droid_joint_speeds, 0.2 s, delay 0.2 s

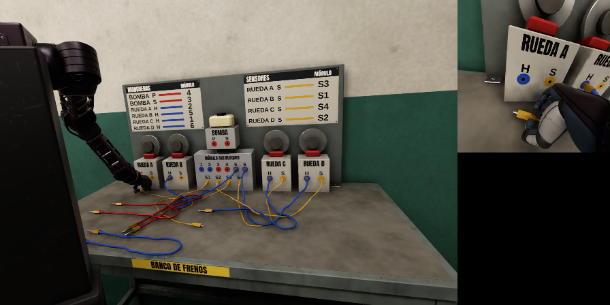R joints 69 -10 146 72 34 -31 -107, 526 -306 10, 46 9 -88, 35 -93 9, 10, tips 14 23 91, 14 56 91, 6 37 63, -9 34 56, -18 32 50. Torso joints 885. Base. Camera -688 -199 423, 88 -41 -22, -44 -90 -7

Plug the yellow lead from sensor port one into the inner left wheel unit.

[-0.06, 0.01, -0.03, -0.08, 0.05, 0.03, -0.02, 0.87, 0.000, 0.000, 0.000, 0.000, 0.000, 0.000, 0.000, 0.000, 0.000, 0.000, 0.000, 0.000, 0.000, 0.000, 0.000, 0.000, 0.000, 0.000, 0.00]
